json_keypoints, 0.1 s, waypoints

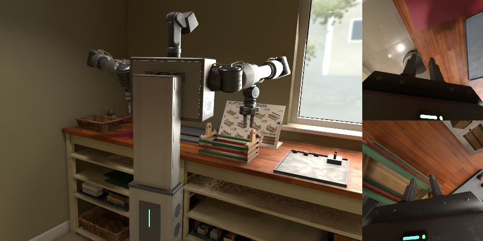R 573 -275 160, 1 1 -100, 65 -76 0, 33. L 435 461 211, 0 0 -100, 70 -71 0, 33. Base. Camera -1158 -534 515, 91 37 -19, 38 -92 3
{"right": {"points": [571.9, -275.8, 280.2, 556.2, -254.5, 160.2, 590.5, -295.0, 160.2]}, "left": {"points": [435.0, 460.7, 330.9, 453.8, 441.7, 211.0, 416.5, 479.3, 210.9]}, "base": [0.0, 0.0, 0.000]}

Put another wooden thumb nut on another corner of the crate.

{"right": {"points": [591.4, -382.1, 249.9, 588.6, -348.7, 130.4, 613.0, -406.8, 130.3]}, "left": {"points": [434.7, 459.6, 331.6, 453.2, 440.6, 211.6, 416.2, 478.5, 211.6]}, "base": [0.0, 0.0, 0.001]}
